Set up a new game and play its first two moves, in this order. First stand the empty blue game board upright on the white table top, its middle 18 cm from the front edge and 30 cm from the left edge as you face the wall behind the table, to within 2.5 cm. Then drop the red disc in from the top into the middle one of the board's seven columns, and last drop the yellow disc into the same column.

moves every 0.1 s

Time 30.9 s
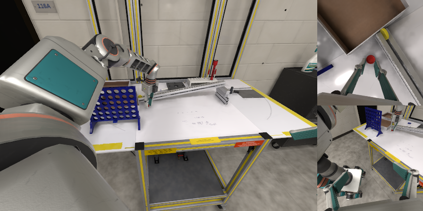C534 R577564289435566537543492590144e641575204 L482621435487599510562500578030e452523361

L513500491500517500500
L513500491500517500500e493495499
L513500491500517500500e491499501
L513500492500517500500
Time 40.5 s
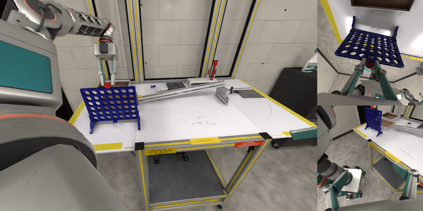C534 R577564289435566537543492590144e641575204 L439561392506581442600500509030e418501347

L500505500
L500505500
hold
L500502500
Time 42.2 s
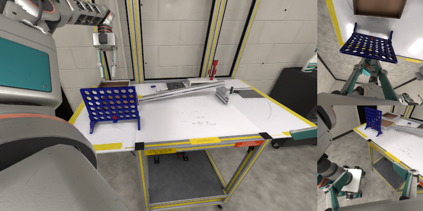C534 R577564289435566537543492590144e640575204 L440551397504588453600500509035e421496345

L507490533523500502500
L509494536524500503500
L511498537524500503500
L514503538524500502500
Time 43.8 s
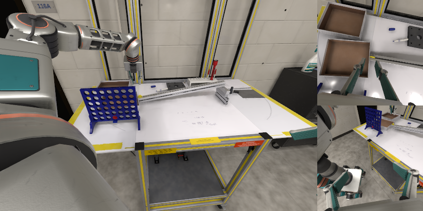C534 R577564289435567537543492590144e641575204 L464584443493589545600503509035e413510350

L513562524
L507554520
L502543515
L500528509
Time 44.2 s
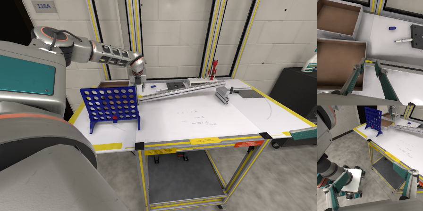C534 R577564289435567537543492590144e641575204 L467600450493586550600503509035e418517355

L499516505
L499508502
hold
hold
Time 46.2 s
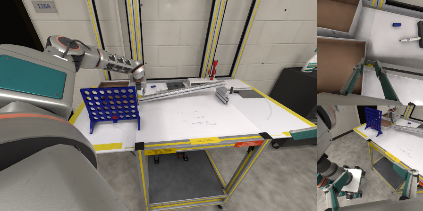C534 R577564289435566537543492590144e641575204 L466611454493587549600503509035e423523359

hold
hold
hold
hold
L502492500
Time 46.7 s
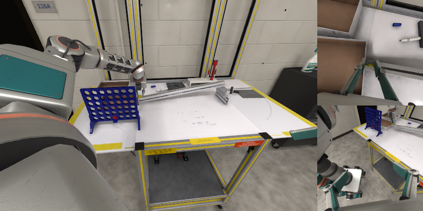C534 R577564289435566537543492590144e641575204 L466611454493587549600503509030e423523359

L503481499
L502464494
L499451486e482479487
L491446474500500499500e468475480
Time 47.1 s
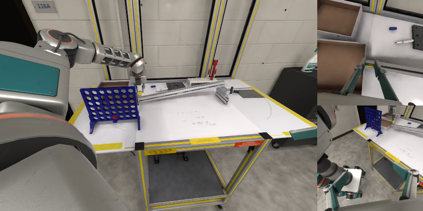C534 R577564289435566537543492590144e640575204 L466599451494586550600502509030e420519357

L483448463e457478475
L477450456
L475451452
L475451452500499500500
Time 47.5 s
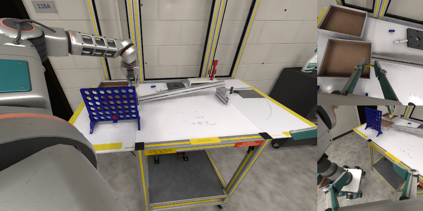C534 R577564289435566537543492590144e641575204 L459582437495586551600501509030e405512348

L475452451
L475452451499499500500
L475452451
L475452451
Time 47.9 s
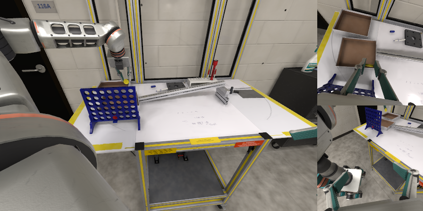C534 R577564289435566537543492590144e641575204 L451566421496586551600499509030e390510336

L475454450499499500500
L475460446
L476468441
L478482437e470502460
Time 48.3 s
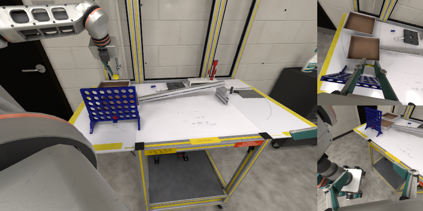C534 R577564289435566537543492590144e641575204 L444553404497586552600499509030e379509324

L482494438
L487506451
L491514467
L496514483
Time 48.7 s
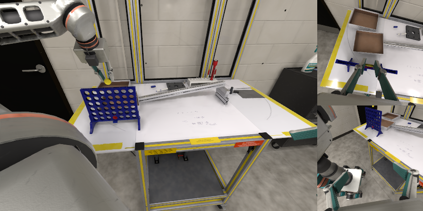C534 R577564289435566537543492590144e641575204 L439554389496586551600499510030e371511313

L498511493
hold
hold
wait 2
L500502501
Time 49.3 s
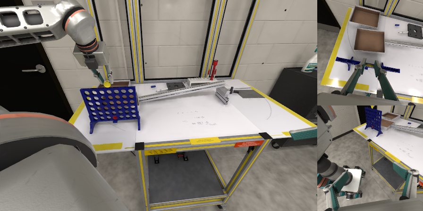C534 R577564289435566537543492590144e641575204 L439556387495586550600500510030e370512312

L500504502499500500500
L500506502
L500507501
L500508500
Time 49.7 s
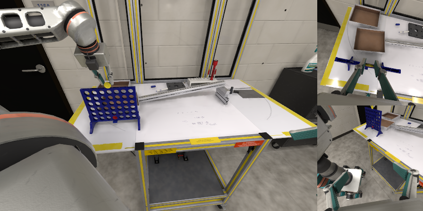C534 R577564289435566537543492590144e641575204 L439558388495587549600500510030e370512313

L500507500
L500505500
hold
hold
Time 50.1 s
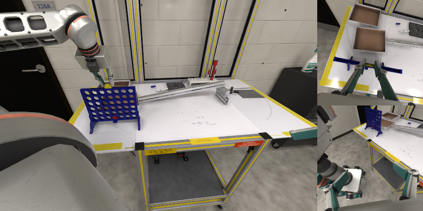C534 R577564289435566537543492590144e641575204 L439560388495587550600500510030e370513313

hold
L500500500500500500515
L500500500500500500505
hold
hold
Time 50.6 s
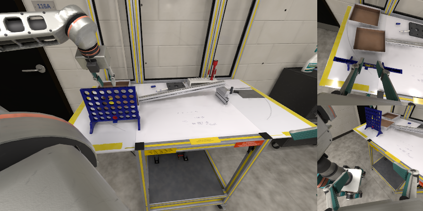C534 R577564289435566537543492590144e641575204 L439560388495587550600500510043e370513313

hold
hold
L500499500
L500494500
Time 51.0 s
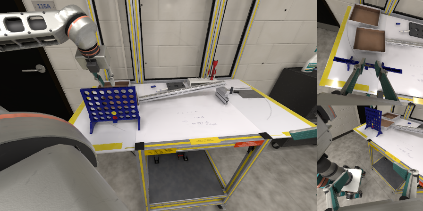C534 R577564289435566537543492590144e641575204 L439560388495587550600500510035e370513313

L500487499500500500509
L502476495
L504467490500500500524
L506464482
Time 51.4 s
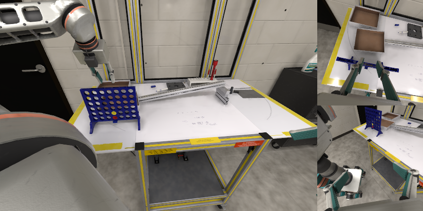C534 R577564289435566537543492590144e641575204 L440553387495587550600500510055e371510312

L508466476500500500509
L508474476
L507481481
L504490489
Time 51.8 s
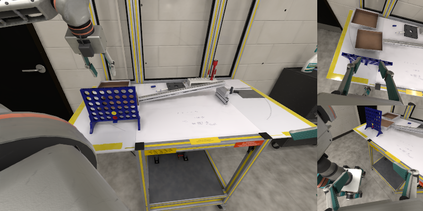C534 R577564289435566537543492590144e641575204 L442544379495587550599500510064e372504308

L502495495
hold
hold
hold
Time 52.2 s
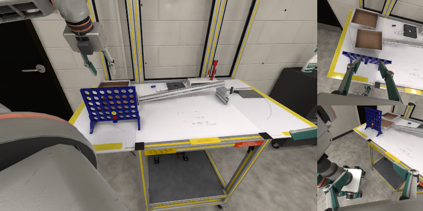C534 R577564289435566537543492590144e641575204 L442542378495587550600500510064e372504307

hold
hold
hold
hold
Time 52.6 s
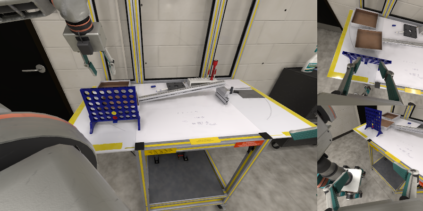C534 R577564289435566537543492590144e641575204 L442542378495587550600500510064e372504307

hold
hold
hold
hold
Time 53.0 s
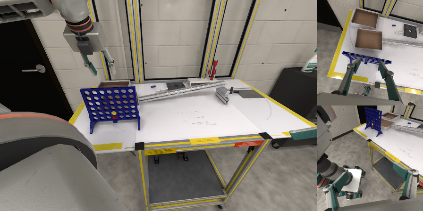C534 R577564289435566537543492590144e641575204 L442542378495587550600500510064e372504307

done
